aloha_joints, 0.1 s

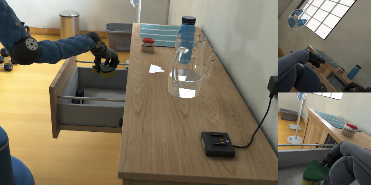R joints 17 36 -19 86 48 -41 9, 554 -304 765, 11 31 -94, 99 5 14, 35, tips 17 16 125, 25 68 126, 6 68 125, -15 73 121. L joints -24 29 -28 117 15 12 70, 324 70 875, 31 -94 -13, -94 -29 -18, 96, tips 17 13 122, 29 -106 123, 6 -107 125, -18 -107 121. Torso joints 377. Camera -276 -1326 1311, 65 62 -45, 71 -70 6
[-0.420, 0.500, -0.488, 2.049, 0.265, 0.204, 1.230, 1.00, 0.017, 0.013, 0.122, 0.029, -0.106, 0.123, 0.006, -0.107, 0.125, -0.018, -0.107, 0.121, 0.299, 0.627, -0.334, 1.492, 0.846, -0.708, 0.162, 0.36, 0.017, 0.016, 0.125, 0.025, 0.068, 0.126, 0.006, 0.068, 0.125, -0.015, 0.073, 0.121, 0.377]

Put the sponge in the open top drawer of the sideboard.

[-0.420, 0.500, -0.489, 2.048, 0.265, 0.205, 1.230, 1.00, 0.017, 0.013, 0.122, 0.029, -0.106, 0.124, 0.006, -0.107, 0.125, -0.018, -0.107, 0.121, 0.314, 0.575, -0.383, 1.318, 0.914, -0.577, 0.030, 0.21, 0.017, 0.027, 0.123, 0.025, 0.064, 0.125, 0.006, 0.064, 0.124, -0.015, 0.071, 0.121, 0.377]
